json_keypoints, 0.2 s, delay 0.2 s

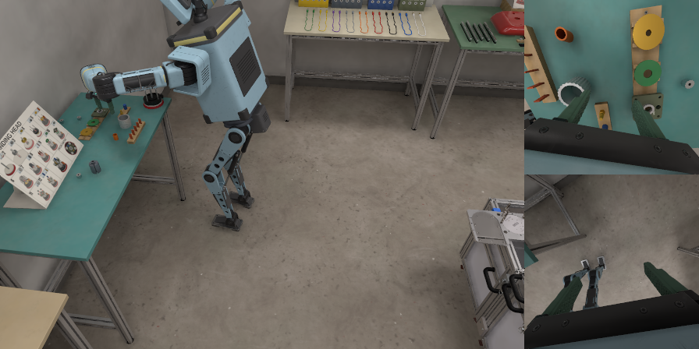R 330 -332 992, 0 1 -100, 0 -100 -1, 110. L 534 277 913, 0 0 -100, 99 -15 0, 74. Base. Camera -827 1626 2107, 25 -67 -70, -94 -34 -2
{"right": {"points": [330.2, -333.1, 1112.4, 329.7, -266.7, 993.2, 329.6, -396.7, 991.6]}, "left": {"points": [534.3, 277.2, 1033.4, 580.7, 269.7, 913.3, 487.4, 283.5, 913.5]}, "base": [0.0, 0.0, 0.000]}

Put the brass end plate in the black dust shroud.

{"right": {"points": [330.3, -333.1, 1112.2, 329.7, -266.7, 993.0, 329.6, -396.7, 991.5]}, "left": {"points": [574.2, 359.3, 1002.4, 621.3, 364.7, 882.5, 527.5, 354.8, 882.3]}}
